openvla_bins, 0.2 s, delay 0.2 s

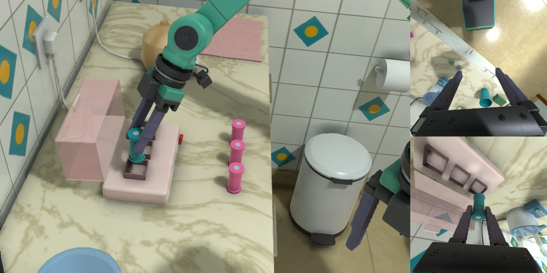R -131 7 931, -47 79 41, 46 61 -65, 30. L 211 149 572, -6 75 66, 65 54 -54, 80. Camera 1602, 6 -75 -66

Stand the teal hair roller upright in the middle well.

128 122 142 128 128 128 81 128 128 128 128 128 128 255
